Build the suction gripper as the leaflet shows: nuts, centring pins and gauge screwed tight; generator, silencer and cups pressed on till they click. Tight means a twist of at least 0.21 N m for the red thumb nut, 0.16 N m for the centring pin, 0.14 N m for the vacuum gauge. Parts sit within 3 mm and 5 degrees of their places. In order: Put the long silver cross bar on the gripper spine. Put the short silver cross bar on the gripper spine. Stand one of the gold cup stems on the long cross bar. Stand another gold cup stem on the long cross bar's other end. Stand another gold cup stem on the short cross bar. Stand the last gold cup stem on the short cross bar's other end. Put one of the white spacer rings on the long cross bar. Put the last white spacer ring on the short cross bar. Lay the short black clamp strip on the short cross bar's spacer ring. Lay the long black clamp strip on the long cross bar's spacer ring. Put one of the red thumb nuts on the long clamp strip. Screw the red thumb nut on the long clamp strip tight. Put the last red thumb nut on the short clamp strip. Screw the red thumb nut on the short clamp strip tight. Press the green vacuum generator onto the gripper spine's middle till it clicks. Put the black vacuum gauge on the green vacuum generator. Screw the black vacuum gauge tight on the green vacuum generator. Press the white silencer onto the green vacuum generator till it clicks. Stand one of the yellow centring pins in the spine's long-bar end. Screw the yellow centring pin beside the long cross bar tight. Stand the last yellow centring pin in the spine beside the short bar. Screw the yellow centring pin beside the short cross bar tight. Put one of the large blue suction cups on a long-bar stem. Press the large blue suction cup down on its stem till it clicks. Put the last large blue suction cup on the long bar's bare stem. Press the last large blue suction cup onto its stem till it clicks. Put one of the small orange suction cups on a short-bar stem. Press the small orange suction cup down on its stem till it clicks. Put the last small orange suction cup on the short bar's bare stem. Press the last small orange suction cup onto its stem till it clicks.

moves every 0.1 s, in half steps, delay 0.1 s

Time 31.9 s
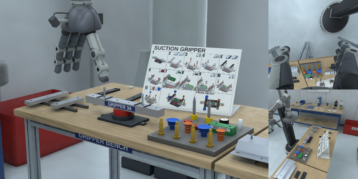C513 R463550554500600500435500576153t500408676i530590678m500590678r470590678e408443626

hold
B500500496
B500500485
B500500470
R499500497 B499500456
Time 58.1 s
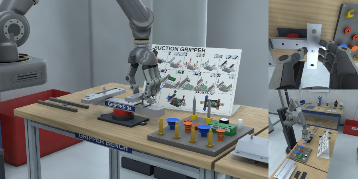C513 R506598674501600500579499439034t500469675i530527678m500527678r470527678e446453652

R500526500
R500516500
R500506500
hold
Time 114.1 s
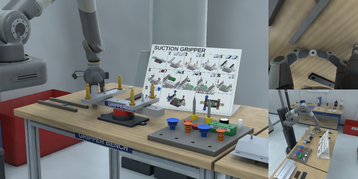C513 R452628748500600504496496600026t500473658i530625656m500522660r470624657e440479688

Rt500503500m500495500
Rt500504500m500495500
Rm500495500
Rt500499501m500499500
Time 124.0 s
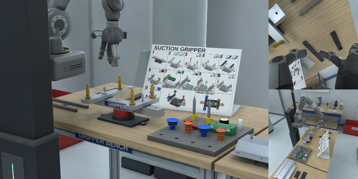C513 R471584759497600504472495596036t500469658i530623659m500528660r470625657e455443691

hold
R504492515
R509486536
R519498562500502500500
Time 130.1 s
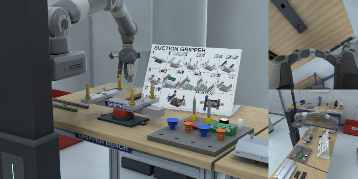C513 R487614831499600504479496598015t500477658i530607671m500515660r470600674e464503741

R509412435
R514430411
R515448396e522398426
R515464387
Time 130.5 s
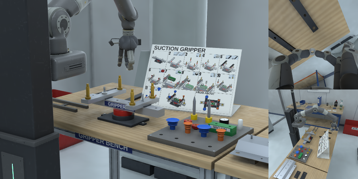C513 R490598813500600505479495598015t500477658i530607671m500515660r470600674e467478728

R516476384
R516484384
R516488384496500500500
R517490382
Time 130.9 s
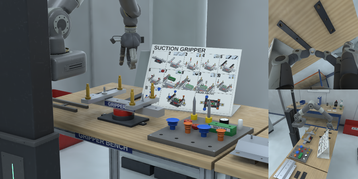C513 R493593787500600504479496598015t500477658i530607671m500515660r470600674e469462712

R517492382
R517492382
R517490382
R517490382
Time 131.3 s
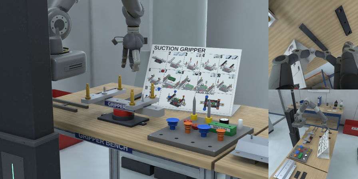C513 R497591761500600504479496598015t500477658i530607671m500515660r470600674e468451696

R516490384
R516492384
R516492384497500501500
R518490384
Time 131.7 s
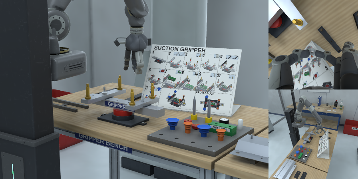C513 R501589735500600504479497598015t500477658i530607671m500515660r470600674e465444681

R516490384497500501500
R516492384
R516492384
R515494383
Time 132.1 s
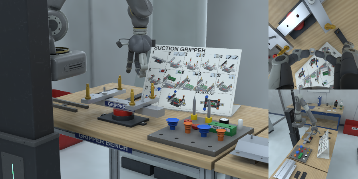C513 R504587708500600503479497598015t500477658i530607671m500515660r470600674e459439668

R512498384
R508502386497500501500
R503508393
R498516412
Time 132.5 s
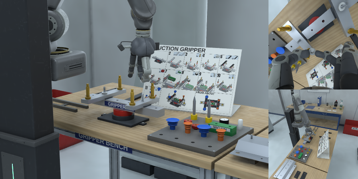C513 R506588683499600503479497598015t500477658i530607671m500515660r470600674e456437659

R495524437
R496524462
R499518484
R500510496
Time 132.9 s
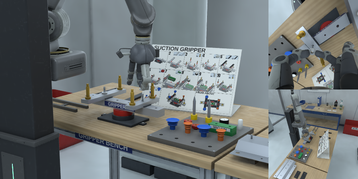C513 R505593673499600502479497598015t500477658i530607671m500515660r470600674e459438656

R500504500498500499500
hold
hold
hold
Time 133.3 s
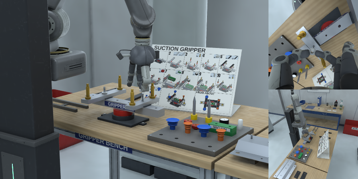C513 R505593673499600502479498598015t500477658i530607671m500515660r470600674e459438656

hold
R500504504496500503500
R499508506496500505500
R500510504
R500510500
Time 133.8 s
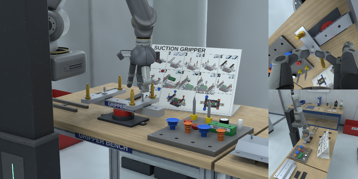C513 R505595674497600500479500598015t500477658i530607671m500515660r470600674e462439658

R498510499
R500510500
hold
R500502500
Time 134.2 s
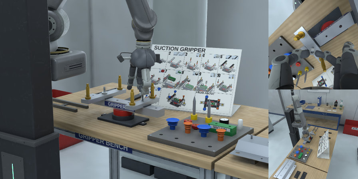C513 R505597674497600500479500598015t500477658i530607671m500515660r470600674e464440658

hold
hold
R500516500
R500532500
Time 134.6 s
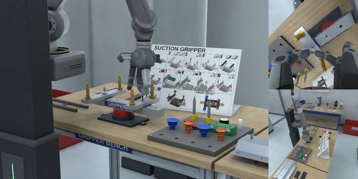C513 R505598674498600500479500598015t500477658i530607671m500515660r470600674e465441658

R500532500
R500522500
R500510500500500500500
hold
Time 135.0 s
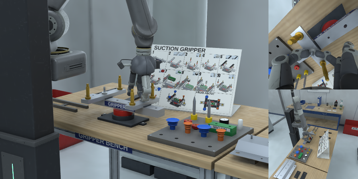C513 R505603674497600500479500598015t500477658i530607671m500515660r470600674e471444659

R500500500
hold
Ri500503498m500496499
Rt500501500i500501499m500499500
Rt500499500i500501500m500501500
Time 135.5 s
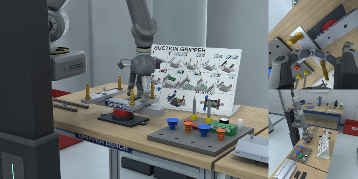C513 R505603674497600500479500598015t500477658i530606671m500515660r470600674e470444659

Rt500497500m500502500
Rt500496500i500502499m500504500
Rt500492500i500507495m500511500r500508496
Rt500493500i500512491m500512500r500515491
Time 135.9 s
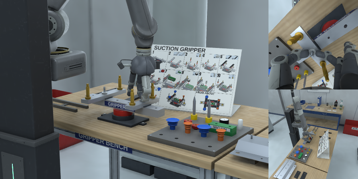C513 R505603674497600500479500598023t500474658i530608670m500519660r470602673e471444659

Rt500495500i500513490r500516490
Rt500498500i500511491r500514490
Ri500508494r500511491
Ri500505496
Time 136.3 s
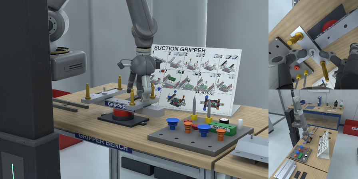C513 R505603674497600500479500598037t500469658i530622660m500529660r470620661e471444659

Rr500505496
hold
hold
R499478502500498500500t500497500i500501499m500503499
R501452507500496500500m500503500
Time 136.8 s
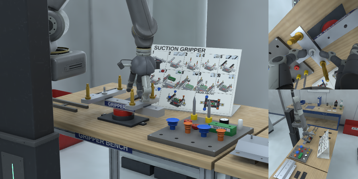C513 R505603674497600500478500598037t500469658i530624658m500529660r470625657e469443659

R503432530500494500500t500497500m500503500
R508424557500492500500
R506436588502492501500
R499452606501490503500
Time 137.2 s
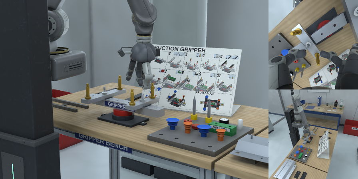C513 R506588683498600500474500596042t500466658i530624658m500532660r470624657e456437661

R489470615501486503500
R478482618502482501500
R466490617502482501500
R459494616502484501500e514510531
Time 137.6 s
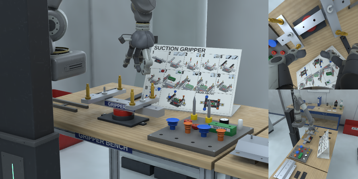C513 R503581709497600500463499593043t500466658i530624658m500532660r470625657e456437668

R458498613503486499500
R455500611503488499500
R452500612504488502500
R452500612504488502500
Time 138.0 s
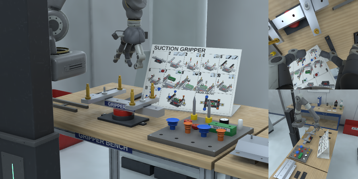C513 R493581734497600500453499588043t500466658i530624658m500532660r470625657e460441678

R453500611503488499500
R451500610503488499500
R449500611502488501500
R449500609502486501500
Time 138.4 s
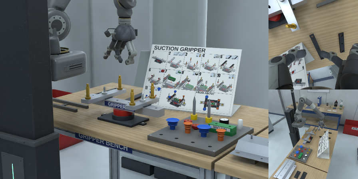C513 R482581759497600500445498584043t500466658i530624658m500532660r470625657e462446691

R452506608503484499500
R449514609504482500500
R451530605504480500500
R456548596504480500500
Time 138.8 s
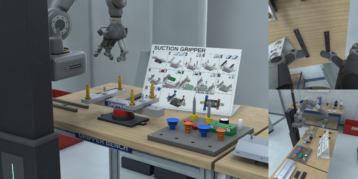C513 R471583784497600501435497576043t500466658i530624658m500532660r470625657e464456708

R463570582503482499500
R470590566503486499500
R480604546504488500500
R489606528504488500500
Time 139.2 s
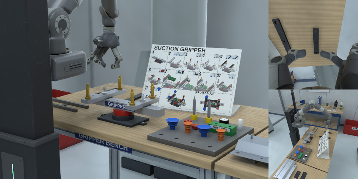C513 R463604802496600501425497566043t500466658i530624658m500532660r470625657e465472724

R494590513504490500500
R499570506503492499500
R502544501503494499500
R501526498
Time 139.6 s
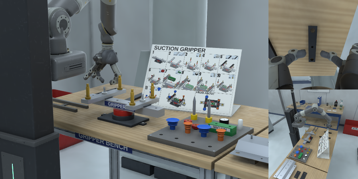C513 R461620804496600502421496561043t500466658i530624658m500532660r470625657e466483731

hold
R501502498
hold
hold
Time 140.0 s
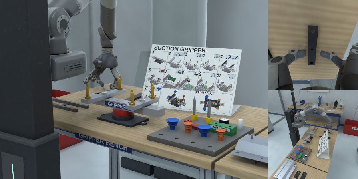C513 R462621804496600502421496561043t500466658i530624658m500532660r470625657e466483731

hold
hold
R502516501
R503530499
R503534499
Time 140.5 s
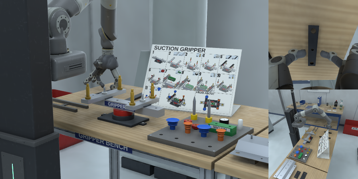C513 R462624804496600502421496561043t500466658i530624658m500532660r470625657e467486732

R500528500
R500520500
R500516500
hold
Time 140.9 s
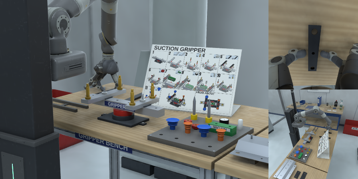C513 R462629804497600502421496561042t500467656i530624658m500532660r470625657e467488734

Rt500499502
hold
hold
Rt500505502m500495500
hold
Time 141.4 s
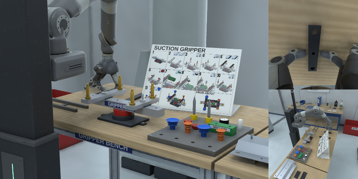C513 R462629804497600502421497561042t500467656i530624658m500532660r470625657e467488734

hold
Rm500495500
Rt500502501m500500501
Rt500498501
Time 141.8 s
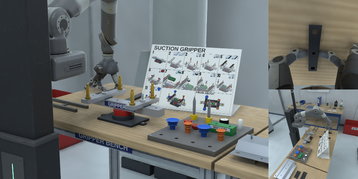C513 R463628804498600502421497561033t500470657i530624658m500526660r470625657e466488734

Rt500505498i500499501m500489495r500498501
Rt500513495i500496503m500477488r500495504
R497510501t500519492i500492507m500470482r500493506
Rt500517494i500492507m500475486r500492506
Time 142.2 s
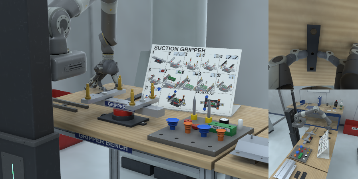C513 R462629804497600502421497561026t500472655i530620661m500521657r470620661e467489734

Rt500519493i500492506m500474486r500492506
Ri500492506r500492506
Ri500493505m500473485r500492505
Ri500494504r500492505
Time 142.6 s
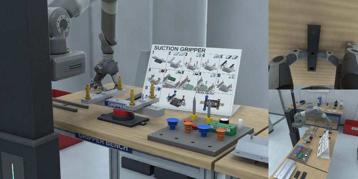C513 R462629804496600503421495561025t500473656i530613667m500521658r470613666e467489734

Rr500492505
R499506497r500492505
R499498497
R502490496r500492505
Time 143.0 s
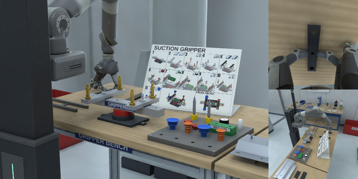C513 R462628804495600504421494561025t500474657i530609670m500522659r470608669e468488733

R502484496m500472483r500492505
R501470498r500492505
R501448498r500493503
R505424489e500448467
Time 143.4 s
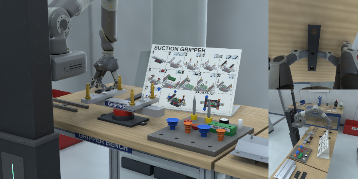C513 R462621804496600503421495561025t500474657i530603673m500522659r470599675e467483731

R511404477e503434453
R518396458498500499500r500498501e502424441
R528402438
R536420422498500499500
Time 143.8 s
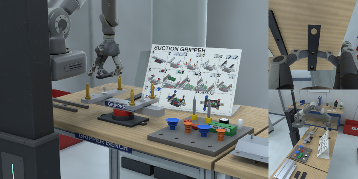C513 R466600795497600503421496561025t500474657i530603673m500522659r470595676e467466718

R543438407
R547454398496500498500
R550468393
R551478391
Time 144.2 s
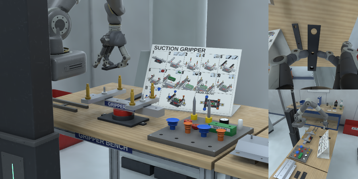C513 R476589773499600502421498561025t500474657i530603673m500522659r470595676e467453699

R551484389
R550486388
R548484388496500498500
R547484389
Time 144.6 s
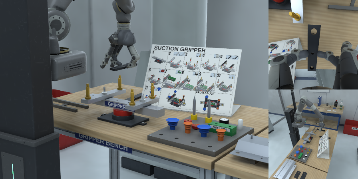C513 R488585745500600501421499561025t500474657i530603673m500522659r470595676e465444683

R547486389
R548486388
R548486388
R543486388
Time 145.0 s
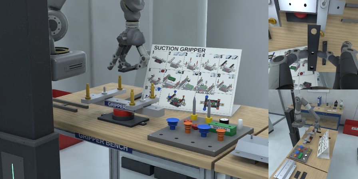C513 R498582723500600501421499561025t500474657i530603673m500522659r470595676e460439669

R542486387496500498500
R537490387
R530492383
R519498383496502498500
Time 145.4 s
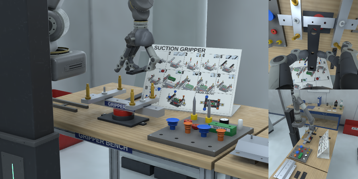C513 R506580694500600500421500561025t500474657i530603673m500522659r470595676e453436659

R506504387
R496510407t500518490m500473484
R493518432
R495522460
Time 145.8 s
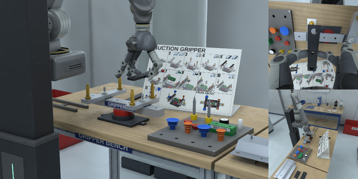C513 R506582676501600500421501561025t500474657i530603673m500522659r470595676e449435655

R497518483
R497512496
hold
hold
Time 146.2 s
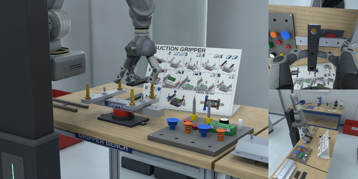C513 R505585674501600499421501561025t500474657i530603673m500522659r470595676e452435654

hold
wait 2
R500510500
R500520500499498497500
R500524500
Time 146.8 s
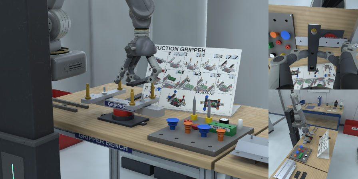C513 R505587674501600499421502561025t500474657i530603673m500522659r470595676e454436654

R500522500
R500516500
R500510500
R498508499
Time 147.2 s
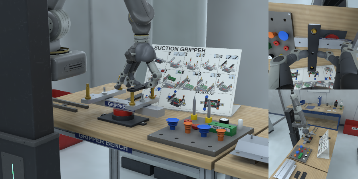C513 R505591674502600499421502561025t500474657i530603673m500522659r470595676e458438654

R497510501
hold
hold
hold
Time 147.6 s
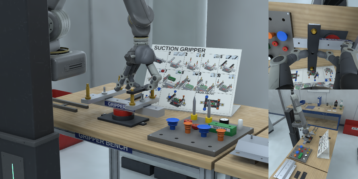C513 R505593674502600499421502561025t500474657i530603673m500522659r470595676e459438654

R499508497
R499518497501500503500
R500516500
R500510500
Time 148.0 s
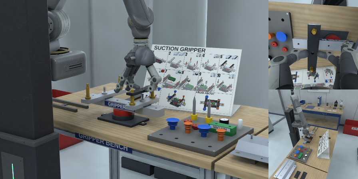C513 R505596674501600499420501561025t500474657i530603673m500522659r470595676e463440654

R500510500
R500510500
hold
hold
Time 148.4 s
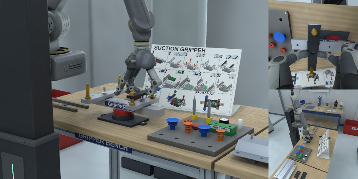C513 R505598674501600499420501561025t500474657i530603673m500522659r470595676e465441654

hold
R500510500
R500522500
R500522500
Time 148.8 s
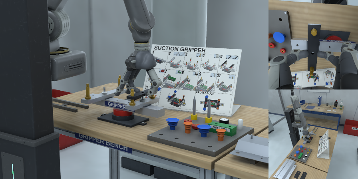C513 R505600674501600499420501561025t500474657i530603673m500522659r470595676e467442655

R500516500
hold
R500500500
Rm500473485
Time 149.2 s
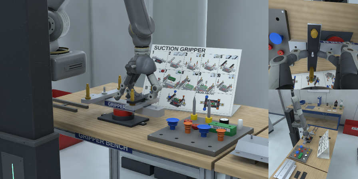C513 R505602674501600499421501561025t500474657i530603673m500522659r470595676e469443655

hold
R500500500t500514493i500504498m500479490
Rt500505498i500501499m500492497
Rt500499500i500501500m500500501
Rt500498500i500499501m500502500
